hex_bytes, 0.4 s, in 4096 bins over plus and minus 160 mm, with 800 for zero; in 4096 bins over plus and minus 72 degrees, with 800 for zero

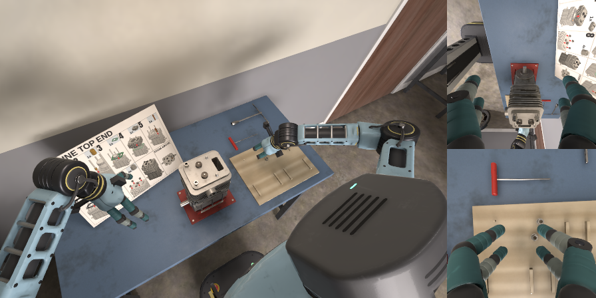R 219 834 530, -16 94 30, 89 0 46, 44, tips 19 -31 131, 19 30 131, -19 30 131, -19 -30 131. L -217 620 224, 27 95 15, -49 0 87, 112, tips 19 66 131, 19 -66 131, -19 -66 131, -19 66 131. Base. Camera 923, 5 84 54, 100 -6 0

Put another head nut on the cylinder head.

7DE8CD8CB7FC8008059A8800800800800800800800800800800800800800800800800800800000800800800800800800800800800800800800800800800
